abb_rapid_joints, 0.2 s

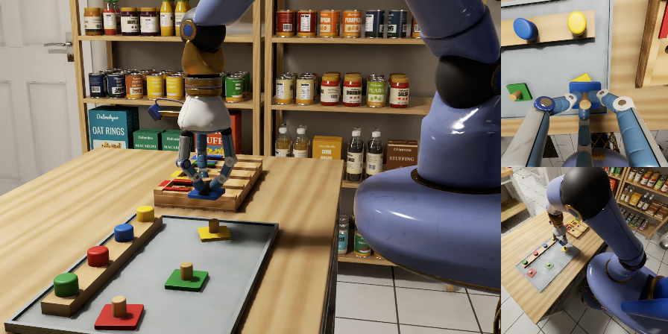R joints -43 35 -46 112 35 48 102, 481 49 104, 0 2 -100, -58 -81 -2, 12, tips 0 -12 146, 12 7 146, -13 7 146. Torso joints 528. Base. Camera 227 916 384, 19 -94 -27, -98 -20 0
MoveAbsJ [-42.5,34.8,-46.4,112.0,35.4,48.5,101.9], vmax, fine, tool0;
g_MoveTo 11.7;
Set_thumb [0.0,-12.5,146.1];
Set_index [12.3,6.7,146.4];
Set_middle [-13.2,7.2,146.1];
Set_torso [527.7];
Set_base [0.0,0.0,0.0];

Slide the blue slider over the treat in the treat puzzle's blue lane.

MoveAbsJ [-33.3,34.7,-45.2,111.2,35.8,49.0,92.7], vmax, fine, tool0;
g_MoveTo 0.0;
Set_thumb [0.0,2.9,137.7];
Set_index [-7.8,-4.5,133.1];
Set_middle [6.9,-4.1,133.8];
